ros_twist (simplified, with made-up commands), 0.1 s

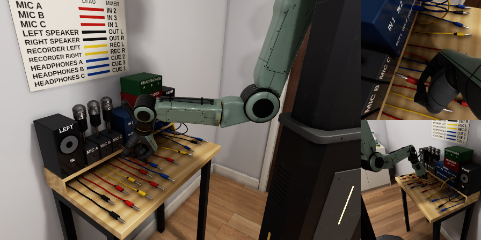R 313 446 57, 10 61 -78, 50 -71 -50, 0, tips 22 45 128, 25 65 130, 8 54 76, -14 51 67. Base. Camera -464 469 539, 88 -25 -39, -27 -96 2

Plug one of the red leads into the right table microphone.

twist: {linear: {x: 0.008, y: 0.013, z: -0.026}, angular: {x: 0.03, y: -0.08, z: -0.22}}
gripper: {position: 0.000}
thumb: {thumb_x: 0.000, thumb_y: 0.000, thumb_z: 0.000}
index: {index_x: 0.000, index_y: 0.000, index_z: 0.000}
middle: {middle_x: 0.000, middle_y: 0.000, middle_z: 0.000}
ring: {ring_x: 0.000, ring_y: 0.000, ring_z: 0.000}
cmd_vel: {linear: {x: 0.000, y: 0.000}, angular: {z: 0.00}}
